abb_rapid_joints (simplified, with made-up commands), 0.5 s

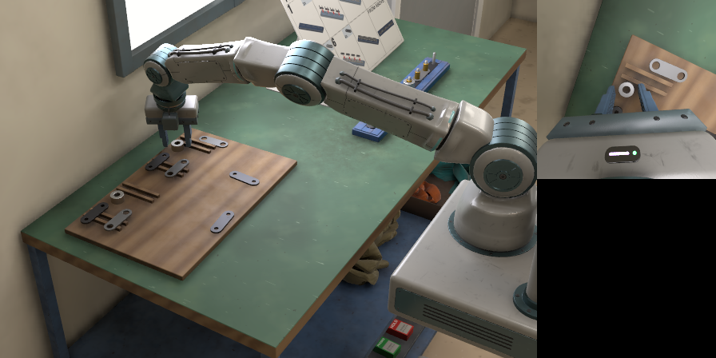R joints -16 68 -29 45 16 64 60, 786 23 36, 12 -20 -97, -87 -50 0, 41. Torso joints 494. Base. Camera -254 1257 1058, 44 -69 -58, -85 -53 -2
MoveAbsJ [-15.8,68.4,-28.8,45.2,15.9,63.9,59.6], v10, fine, tool0;
g_MoveTo 40.7;
Set_torso [494.1];
Set_base [0.0,0.0,0.0];

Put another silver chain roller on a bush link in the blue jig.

MoveAbsJ [-15.8,68.4,-28.8,45.0,15.9,64.1,59.6], v10, fine, tool0;
g_MoveTo 16.7;
Set_base [0.1,0.0,0.0];
